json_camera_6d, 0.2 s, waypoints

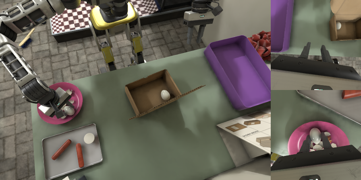R -315 93 663, 10 44 89, -58 75 -31, 35. L 269 -227 651, 5 79 61, -98 14 -10, 36. Base. Camera 1498, 4 -35 -94
{"right": {"position": [-0.315, 0.093, 0.663], "rotation": [0.808, 0.487, -0.331, -0.581, 0.752, -0.313], "gripper": 0.035}, "left": {"position": [0.269, -0.227, 0.651], "rotation": [0.166, 0.600, -0.782, -0.985, 0.144, -0.098], "gripper": 0.036}, "base": [0.000, 0.000, 0.000]}

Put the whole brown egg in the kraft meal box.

{"right": {"position": [-0.316, 0.093, 0.663], "rotation": [0.807, 0.488, -0.333, -0.582, 0.750, -0.314], "gripper": 0.033}, "left": {"position": [0.269, -0.227, 0.651], "rotation": [0.166, 0.600, -0.782, -0.985, 0.144, -0.098], "gripper": 0.036}, "base": [0.000, 0.000, 0.000]}
